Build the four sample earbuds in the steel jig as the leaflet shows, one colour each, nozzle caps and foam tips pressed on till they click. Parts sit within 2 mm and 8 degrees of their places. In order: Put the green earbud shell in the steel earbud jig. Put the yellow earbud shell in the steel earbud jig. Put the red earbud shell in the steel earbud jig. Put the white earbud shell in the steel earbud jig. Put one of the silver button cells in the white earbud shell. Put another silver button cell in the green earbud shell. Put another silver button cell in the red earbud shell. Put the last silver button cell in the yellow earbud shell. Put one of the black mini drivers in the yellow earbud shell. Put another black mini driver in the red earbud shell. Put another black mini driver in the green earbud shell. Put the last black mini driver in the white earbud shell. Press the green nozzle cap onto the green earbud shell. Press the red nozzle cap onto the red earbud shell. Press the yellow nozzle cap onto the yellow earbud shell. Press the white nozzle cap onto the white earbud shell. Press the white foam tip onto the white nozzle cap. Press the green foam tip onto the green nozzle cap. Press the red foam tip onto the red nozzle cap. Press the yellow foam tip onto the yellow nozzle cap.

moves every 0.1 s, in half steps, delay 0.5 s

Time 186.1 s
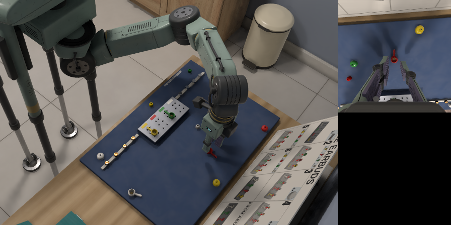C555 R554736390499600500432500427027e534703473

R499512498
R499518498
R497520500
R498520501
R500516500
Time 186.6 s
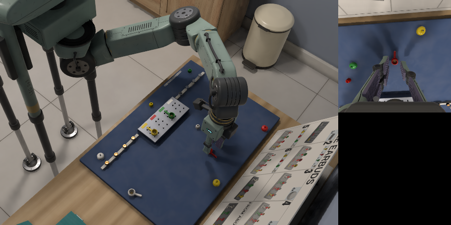C555 R555737390500600500432500427027e535704474

R500510500
hold
hold
hold
R500500500500502500488
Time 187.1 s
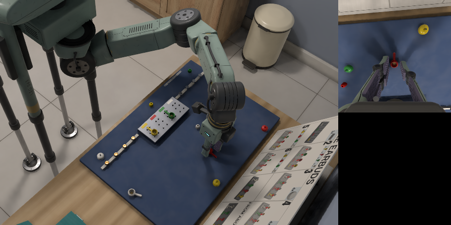C555 R554742390500600500431500427027e535706474

hold
R500500500500500500500
hold
hold
hold
R500500500500500500496
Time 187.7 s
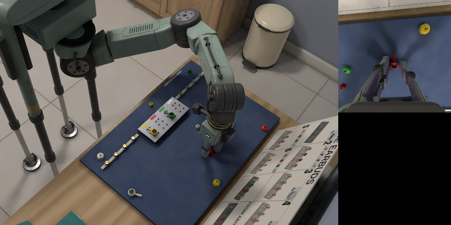C555 R554743390500600500431500428024e535707475

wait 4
R500494500
R500488500
R500484500
R500484500
R498484501
R497484500
R497486500e494486499
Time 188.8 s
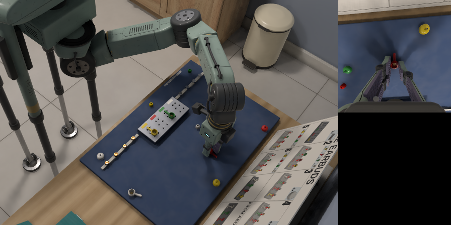C555 R554742390500600500431500428018e535707474

R500486500
R500486503500508500500
R497486502500518500500
R494488502500526500500
R494488502500534500500
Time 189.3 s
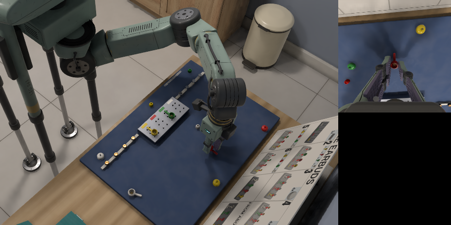C555 R554738390500600500431500428018e535705474

R492488503500538500500
R494490505500538500500e498496501
R492490506500538500500e493484508
R489490506500538500500e490476510
R488490507500538500500e493484508
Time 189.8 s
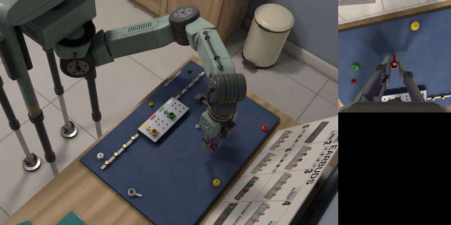C555 R553734391500600500422500438018e534704474

R489492506500538500500e499496506
R488494507500538500500e501504504
R488494507500538500500e502506503
R486494508501540502500e502508503
R486494508501540502500e496492508
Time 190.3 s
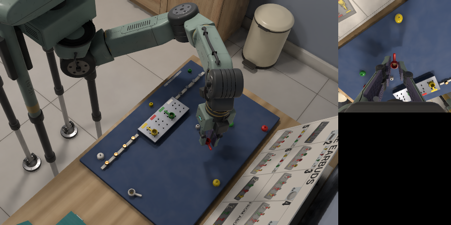C555 R551732392500600500405500468018e533702475

R483496508500540500500e491480515
R483496508500540500500e493486513
R485496509500540500500
R485498509500538500500
R485498509500538500500
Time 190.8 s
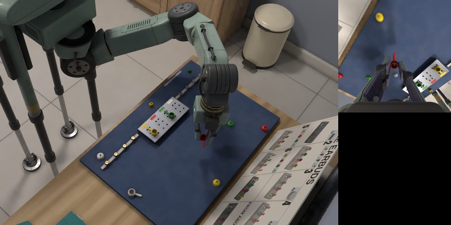C555 R548730394499600500400499503018e533702476

R485498509500538500500e496494511
R483498508500540500500e488480517
R482498509500540500500e491488515
R480500510501540502500e500504510
R482500509501538502500e505512506
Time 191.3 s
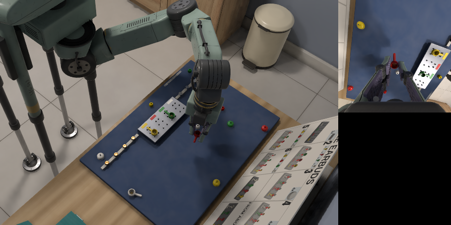C555 R543729396500600500407500538018e533701479

R483500511500540500500e500504510
R483502511500540500500e491490517
R483500511500538500500e492490516
R482502509501538502500e499502511
R482502509500540500500
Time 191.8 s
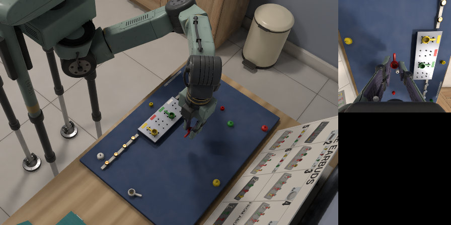C555 R539729398500600500426500568018e531700482

R483502511500540500500
R483502511500538500500e494494515
R483502511501538502500e488484517
R481502512501538502500e494496512
R482504509498538501500e503512508
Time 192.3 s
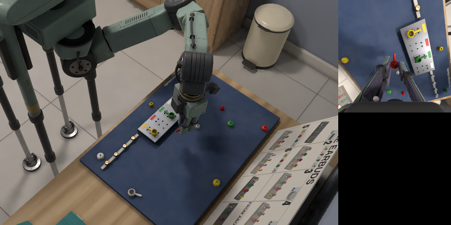C555 R534729401500600500455500589018e531699485

R482504509500538500500e499502511
R483504511500538500500e491490515
R483504511500538500500e494496512
R485504509500538500500e502510506
R486506508501538502500e507516502
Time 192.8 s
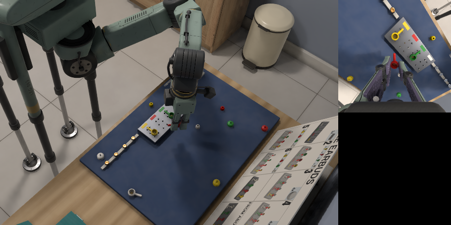C555 R529730404500600500488500599018e530700488

R486506508501536502500e501504507
R485506507500536500500e493490513
R485506507500536500500e494496512
R488508507500536500500e502510506
R489508506498536501500e501506507
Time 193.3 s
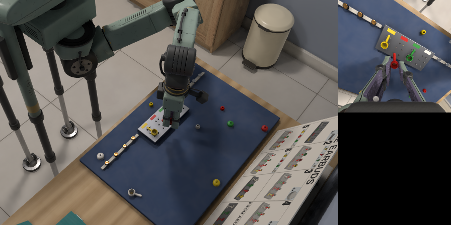C555 R525731406501600500522500598018e530700491

R491508505500528500500e493494511
R494510505500520500500e492492509
R495512504e496498508
R497512502e499502506
hold
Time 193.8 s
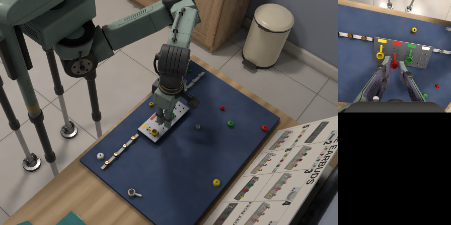C555 R522733408500600500552500585018e529701493

hold
hold
hold
R498502501
R498504501500502500500
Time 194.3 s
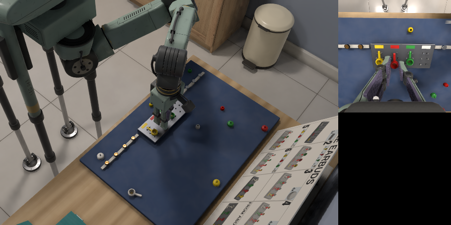C555 R520735409500600500562500578018e528701495

R500506503
R501506502
R501506502
R500508500
R500508500
R500506500
hold
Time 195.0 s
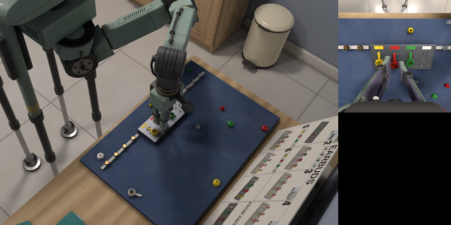C555 R520736409500600500563500578018e528701495

hold
hold
R500500500500500500515
R500500500500500500508
hold
